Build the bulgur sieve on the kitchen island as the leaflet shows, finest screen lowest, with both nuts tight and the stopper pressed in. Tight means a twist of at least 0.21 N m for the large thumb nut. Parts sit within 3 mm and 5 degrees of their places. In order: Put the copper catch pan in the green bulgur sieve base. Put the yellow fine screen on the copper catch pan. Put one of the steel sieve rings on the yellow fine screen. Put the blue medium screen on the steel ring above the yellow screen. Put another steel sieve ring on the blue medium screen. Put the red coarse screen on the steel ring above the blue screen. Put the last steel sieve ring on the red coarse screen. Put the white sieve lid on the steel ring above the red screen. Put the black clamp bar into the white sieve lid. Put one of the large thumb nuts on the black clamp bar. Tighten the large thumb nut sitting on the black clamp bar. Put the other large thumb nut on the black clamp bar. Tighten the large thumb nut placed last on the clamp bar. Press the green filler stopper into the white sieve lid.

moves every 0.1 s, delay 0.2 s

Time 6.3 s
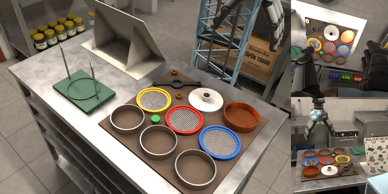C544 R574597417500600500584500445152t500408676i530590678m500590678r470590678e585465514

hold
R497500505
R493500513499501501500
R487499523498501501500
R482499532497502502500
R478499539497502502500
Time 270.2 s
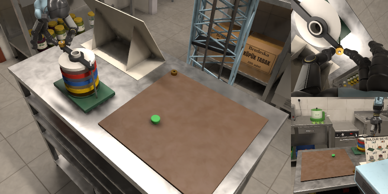C544 R420630462501600500401501510023t500476675i530595676m500522678r470594676e512501498

R500500499501549500500
R500500499501549500500
R500499499500549501500
R500499499500550501500e512509482
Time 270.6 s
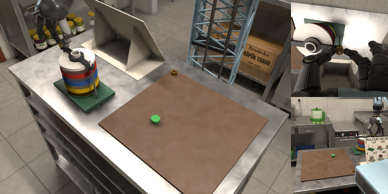C544 R420630461501600500430501571023t500476676i530595676m500522678r470594676e515504491

R501499499500549500500
R500500499501549500500
R500500500501549500500
R500500499500549500500
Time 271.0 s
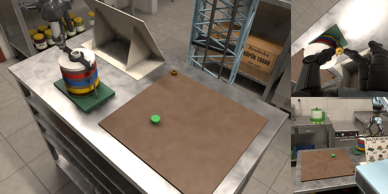C544 R420630461501600500491500600023t500476676i530595676m500522678r470594676e519508484

R500500499500548501500
R500499499500544500500
R501499499501538500500
R500499500500530500500e506509490
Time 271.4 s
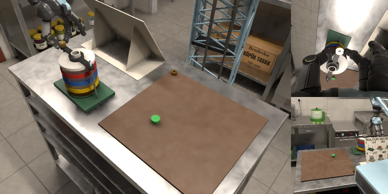C544 R419630461500600500555500583023t500476675i530595676m500522678r470594676e522512479

R500499500500522500500
R500500500500513500500
hold
R500499500500501500500t500505498m500489496
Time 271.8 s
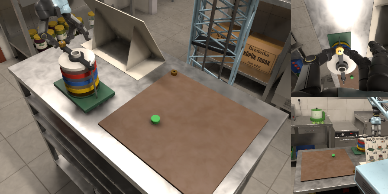C544 R419630461501600500583499556023t500476676i530595676m500522678r470594676e525515475

Rt500503499m500493498r500501500
Rt500502499i500504498m500494498r500505498
Rt500502499m500496499
Rt500501500i500501500m500498500r500500499
Rt500501500i500498501m500500499r500497501
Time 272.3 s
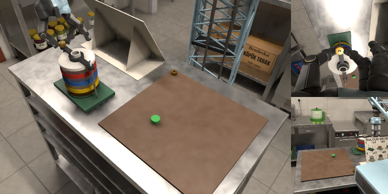C544 R419630461501600500584499554024t500475676i530597675m500522678r470597675e525516475

Rt500499500m500500499
Ri500498501m500501500r500498501
Rt500499500m500501500
Rt500497500i500503499m500503500r500503499
Rt500496500m500503500
Rt500497500i500509495r500509496
Ri500516491r500515492
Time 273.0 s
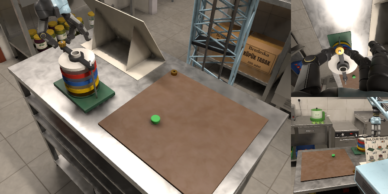C544 R419630461501600500584499554028t500474676i530596676m500525678r470595675e525516475

R500501500500499500500i500516490r500516490
R500503500500493500500i500516489r500516490
R500506500500484500500i500512490r500512491
R500504500500470500500i500509493r500510492
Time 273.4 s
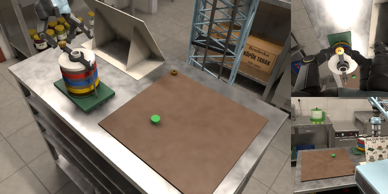C544 R419630461501600500584499554033t500471676i530611668m500527678r470609668e525516475

R500502501500459500500i500505495
R500499501500453500500
R500500501499452500500r500502498
R500499500499459500500i500505496
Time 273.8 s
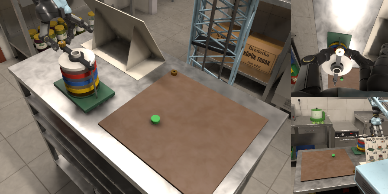C544 R419631461501600501559499581033t500471676i530624657m500527678r470622659e523514477

R501500500500468500500i500505496
R501500500500482500500
R501500500500493500500
hold
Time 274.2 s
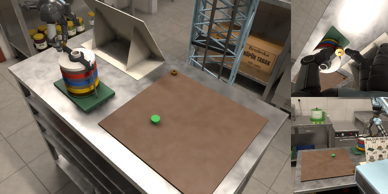C544 R419631461500600500505500600033t500471676i530622659m500527678r470624657e520510482

hold
hold
hold
R500500500
hold
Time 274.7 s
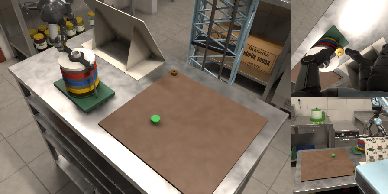C544 R420631461500600500499500600033t500471676i530625657m500527678r470624657e520509483

R500501500
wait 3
Rt500502500m500498500
Rt500505500m500495500
hold
Rt500505500m500495500
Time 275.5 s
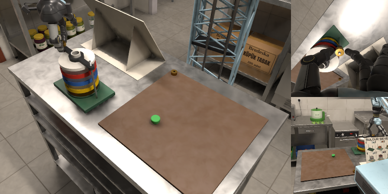C544 R420632461500600500499500600033t500471676i530625657m500527678r470624657e520509483

Rt500501500m500499500
Rt500505498i500499501m500492497r500499502
Rt500510496i500495504m500483493r500496504
Rt500515494i500492507m500476490r500493506
Rt500512496i500493506m500481493r500493506
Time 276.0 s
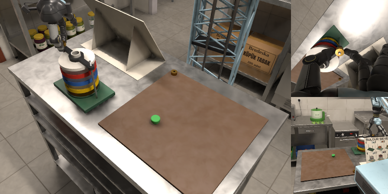C544 R420632461500600500499500600025t500475676i530624657m500523678r470624657e520509483

Rt500508498i500492506m500486496r500492506
Ri500492506r500492506
Ri500492505r500492506
Ri500492505m500486495r500492505
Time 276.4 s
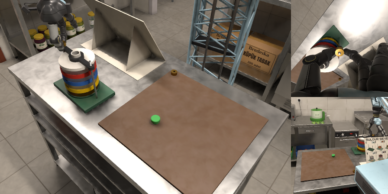C544 R420632461500600500499500600022t500477675i530616664m500521677r470617663e520509483

Ri500493504r500492505
R500499500500503500500t500508497i500492504r500492505
R500499499500510500500i500493504r500492504
R500500499500515500500i500493503r500494503
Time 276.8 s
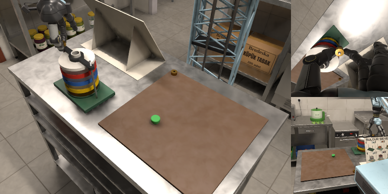C544 R420632461500600500499500600022t500476676i530606671m500521678r470607670e520509483

R500500500500517500500t500509497i500494503m500484494
R501500500500517500500t500511496m500481492r500496502e505505493
R501499500500517500500t500513495i500497501m500478491
R501499500500517500500t500515494m500475489r500496501
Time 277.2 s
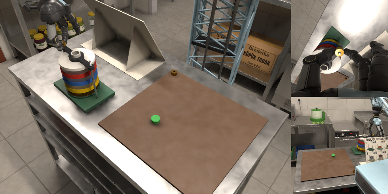C544 R420632461500600500516500599022t500477675i530598675m500521678r470599674e520510481

R500499500500517500500t500517493m500473488
R500499500500517500500t500519492m500470486r500499500
R500499499500517500500
R501499500500517500500
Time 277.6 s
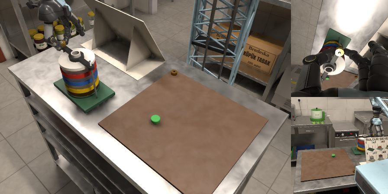C544 R420632461500600500539500592021t500477675i530594676m500521677r470594676e522512479

R501498500500517500500
R501498500500517500500
R501499499500517500500
R501499499500517501500
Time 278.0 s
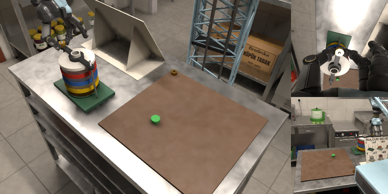C544 R420632461501600500560499580020t500477675i530594676m500521677r470595676e523514477

R501499500500517501500
R500499500500517500500
R500499500500517500500
R500499500500517500500
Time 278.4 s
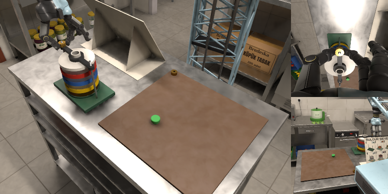C544 R420632461500600500577500564020t500477675i530594676m500521677r470595676e524515476

R500499500500517500500
R500499500500517500500
R500499500500517500500e505506494
R501499500500518500500
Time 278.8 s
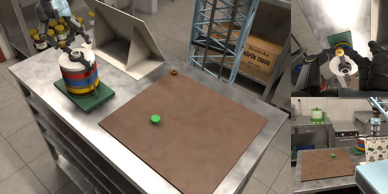C544 R419632461500600500590499544020t500477675i530594676m500521677r470595676e525517474

R500499500500517500500
R500499500500513500500e504507494
R500499500500507500500
Rt500517494m500473488r500499501
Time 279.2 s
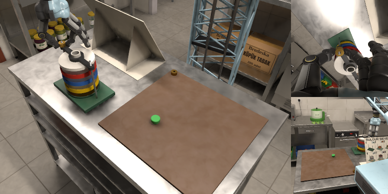C544 R419632461501600500598499520020t500477675i530594676m500521677r470595676e526519472

Rt500511496i500498501m500481493r500498501
Rt500508498m500485495
Rt500506498i500499501m500490496r500499500
Rt500502499i500501500m500496499r500501500
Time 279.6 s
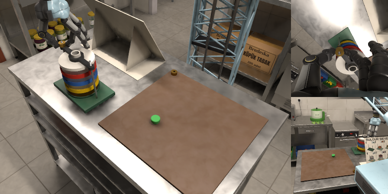C544 R419632461501600500599499514021t500477675i530594676m500521678r470594677e526521471

Rt500500499i500501499m500499500
Rm500500499
Rt500500499m500500499
Rt500499500m500501500
Rt500497500m500502500
R501499500m500502500
R501499500500497500500
R500500500500482500500i500514493m500502500r500514493
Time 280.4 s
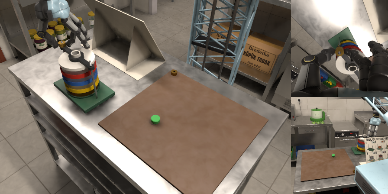C544 R419632461501600500599499514027t500474675i530594676m500524678r470594677e526521471

R500500500500465500500i500520489r500517491
R500500501500454500500r500517490
R500499501500452500500i500517488r500513491
R500499500499452500500i500513491r500512491
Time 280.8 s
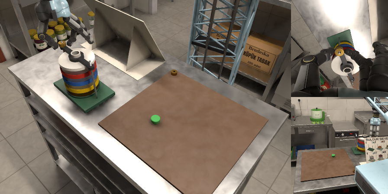C544 R419632461501600501590499545031t500472675i530609669m500526678r470608670e526519472

R500499499499453500500t500499501i500508494r500511491e495489510
R500499501499453500500i500504496
R501500500500454500500i500502498
R500500500500460500500r500503497
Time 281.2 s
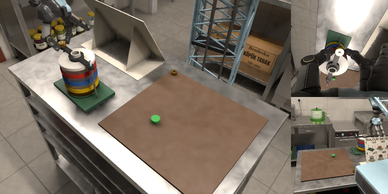C544 R420632461500600500543500590031t500472676i530623659m500526678r470622660e523514477

R500500501500469500500r500504496
R500500500500482500500
hold
hold
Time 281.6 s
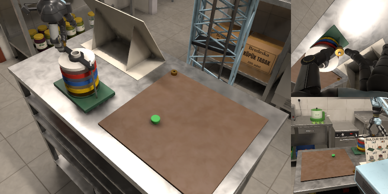C544 R420632461500600500492500600032t500471676i530625657m500526678r470622660e521510481

hold
Rt500504500m500497500r500503497
Rt500506500m500495500
hold
Rt500506499m500501500
Rt500506500m500501500
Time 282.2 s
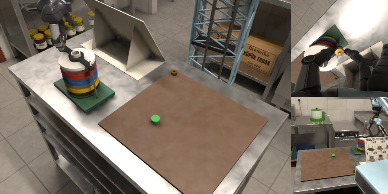C544 R420632461500600500490500600028t500473676i530625657m500524678r470621660e520510482

Rt500506500
Rt500502499m500498499
Rt500508496i500496503m500486495r500502498
Rt500516493i500493506m500474490r500498502
Rt500522490i500493506m500468486r500494504
Rt500521491i500492506m500470487r500493506
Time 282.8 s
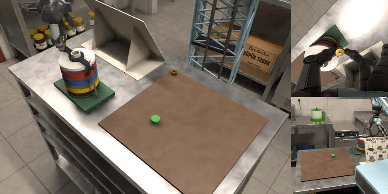C544 R420632461500600500490500600023t500477676i530623658m500523677r470620661e520510482

Ri500492506r500492506
Ri500492506r500492505
Ri500492505r500493505
Ri500492505r500494504
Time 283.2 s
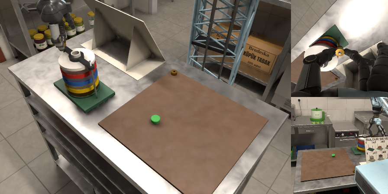C544 R420632461500600500490500600021t500478675i530613666m500522677r470612667e520510482

R500500501500501500500i500492505r500494504
R500500501500506500500i500492505r500498501
R500499501500513500500i500491504
R500499501500517500500i500494503r500500499
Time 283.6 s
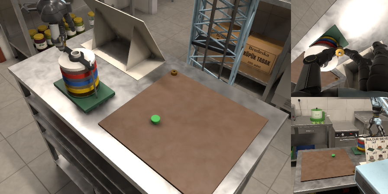C544 R420632461500600500492500600021t500478675i530604672m500522677r470604672e520510482

R500499501500518500500i500495502r500498501
R501499501500518500500r500496502
R501499500500518500500r500495503
R501500500500518500500
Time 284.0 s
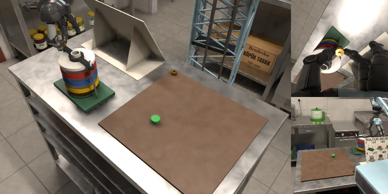C544 R420632461500600500514500599021t500478675i530596675m500522677r470603673e521511480

R501500500500518500500
R501499501500518500500
R501499501500518500500
R501500501500518500500e505506493
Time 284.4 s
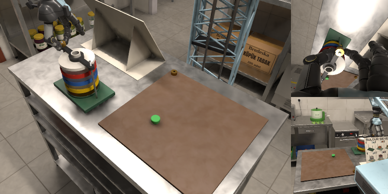C544 R419632461500600500538500592021t500478675i530595676m500522677r470599675e522513479

R501499501500518500500
R501499501500518500500
R501499500500518500500
R501499500500518500500
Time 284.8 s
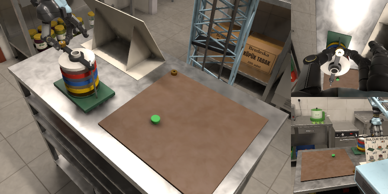C544 R419632461500600500560500580021t500477675i530595676m500522677r470599675e524515476

R501499500501518500500
R501499500500518500500
R501499500500518500500
R501499500500518500500
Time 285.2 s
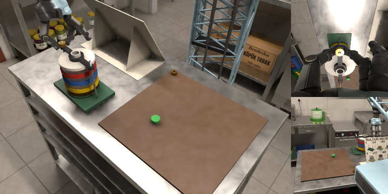C544 R419632461500600501578499563021t500478675i530595676m500521677r470599675e524517475

R501500500500518500500
R501499500500518500500
R502499500500518500500
R502499500500518500500
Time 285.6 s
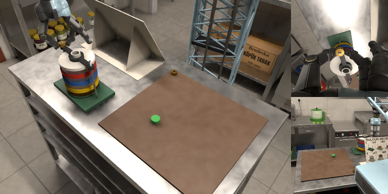C544 R419632461500600500591500541021t500478675i530595676m500522677r470599675e525518473

R501499500500517500500
R501499500500511500500
hold
hold
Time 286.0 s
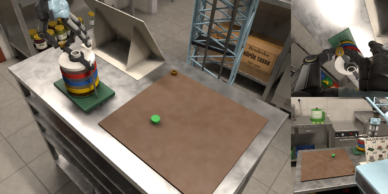C544 R419632461501600500598499519021t500477675i530595676m500521677r470599675e526520472

Rt500516494m500478491
Rt500505499m500492498
Rt500499500m500500501
Rm500501500
Rt500500499
Rt500500499m500501499
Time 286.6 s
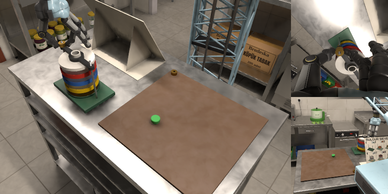C544 R419632461500600500599500517024t500475676i530595676m500523678r470599675e526520472

Rt500499499m500502499
Rm500502500
R500500500500497500500t500499500
R500500500500482500500t500499500e500498501
R500499500500466500500m500499500
R500499500500456500500
R499499501500454500500i500504498m500499500r500503498
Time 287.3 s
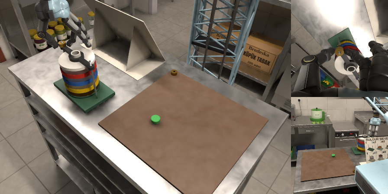C544 R419632461500600500597499526029t500473675i530595676m500525677r470599675e526520472

R500500501500454500500t500499500i500515492m500501500r500514491
R500500500499454500500i500520488r500520487
R501499499499454500500i500519488m500502500r500516489
R500499500500455500500i500512491r500511492e494491510
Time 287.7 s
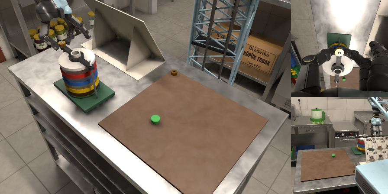C544 R419632461500600501563499577028t500473675i530600674m500524677r470602673e524515476

R500499500500461500500i500509493r500507494
R500500500500470500500i500506495r500506495
R500500500500483500500i500505496m500500501
hold
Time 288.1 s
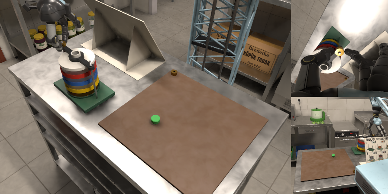C544 R420632461500600500507500600031t500472676i530619661m500526677r470620661e521511480

Rr500501499
Ri500501499r500501499
hold
Rt500503501m500496500
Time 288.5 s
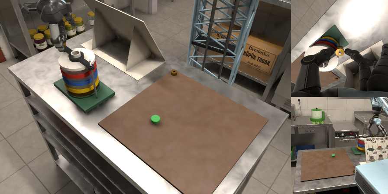C544 R420632461500600501492499600031t500472676i530624657m500526678r470624658e521510481

Rt500504501m500494500
Rt500504500
Rt500506500m500500499
Rt500506499m500500499
Rt500501499m500497499
Rt500507497i500497503m500484495r500497503
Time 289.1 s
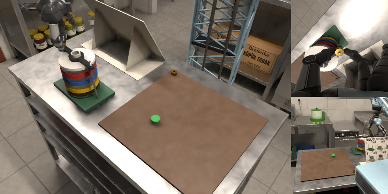C544 R420632461500600500492500600026t500475676i530624657m500524679r470624657e521510481

Rt500515494i500495505m500472489r500493506
Rt500521491i500493506m500466484
Rt500519493i500492506m500471488r500492506
Rt500512496i500492506m500480493r500492506
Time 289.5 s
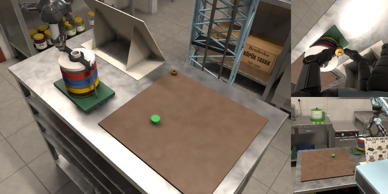C544 R420632461500600500492500600023t500476676i530623659m500522678r470622659e521510481

Rt500509497i500492506m500485495r500492506
Ri500492505r500492505
Rt500509497i500492505r500492505
Ri500492505r500492505
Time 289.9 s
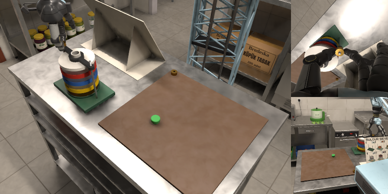C544 R420632461500600500492500600022t500477675i530613666m500522678r470612667e520510481

Ri500492505r500492505
R500500500500506500500i500492505r500493504
R500500500500513500500
R500500500500518500500
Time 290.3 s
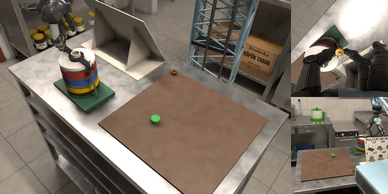C544 R420632461500600501492500600022t500477676i530603672m500522678r470603673e521510481

R500500500500518500500t500511496i500499500m500481493
R501500500500518500500t500513495i500501499m500478491r500499500
R501500500500518500500t500515494i500500499m500475490
R501500500500518500500t500517493i500498500m500472488r500499500
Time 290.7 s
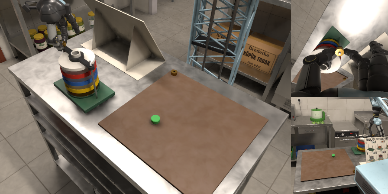C544 R419632461500600501513499599022t500477676i530598676m500522678r470599675e521512480

R500500500500518500500t500519492i500497501m500469486r500497501
R500500500500518500500t500520492m500468486
R501500500500517500500
R501500500500517500500i500499501e505505494
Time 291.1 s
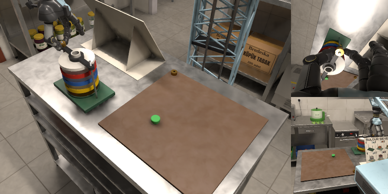C544 R419632461500600500538499593021t500477675i530596675m500521678r470597675e522513478

R501499500500518500500
R501499500500518500500
R500499500500518500500
R500499500500518500500
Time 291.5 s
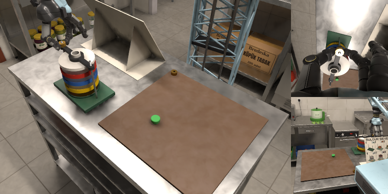C544 R419632461500600501559499581021t500477675i530595676m500521678r470595676e524515476

R501499500500518501500
R501499500500518501500
R501499500500517500500
R500499500500517500500
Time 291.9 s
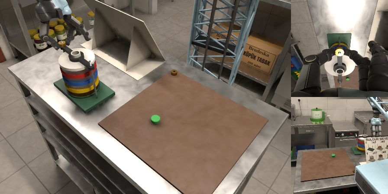C544 R419632461500600500577499563021t500477675i530595677m500521678r470595676e525517474

R500499500500518500500
R501499500500518500500
R500499500500518500500
R500499500500518500500e504507494
